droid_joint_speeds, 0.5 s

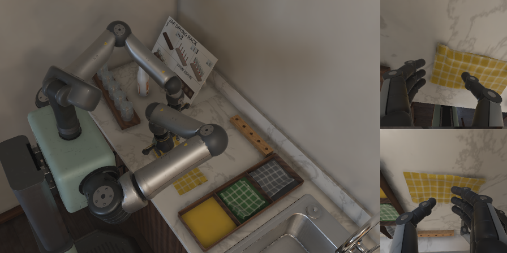R joints 112 9 -107 122 -69 -1 104, 416 19 1038, 20 4 -98, -13 99 1, 29, tips 0 -24 145, 23 23 147, 0 23 146, -23 23 147. L joints 115 22 -127 105 -60 16 -94, 515 143 1001, -1 2 -100, 12 -99 -2, 73, tips 0 46 145, 23 -45 147, 0 -45 147, -23 -45 147. Torso joints 809. Base. Camera -78 -757 2320, 39 51 -76, 84 -54 8

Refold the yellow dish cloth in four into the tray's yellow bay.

[0.00, -0.08, 0.01, -0.07, -0.02, 0.03, 0.01, 0.77, 0.000, 0.000, 0.000, 0.000, 0.000, 0.000, 0.000, 0.000, 0.000, 0.000, 0.000, 0.000, 0.00, 0.06, -0.02, 0.02, 0.02, -0.01, -0.05, 0.42, 0.000, 0.000, 0.000, 0.000, 0.000, 0.000, 0.000, 0.000, 0.000, 0.000, 0.000, 0.000, 0.000, -0.021, -0.087, -0.245]
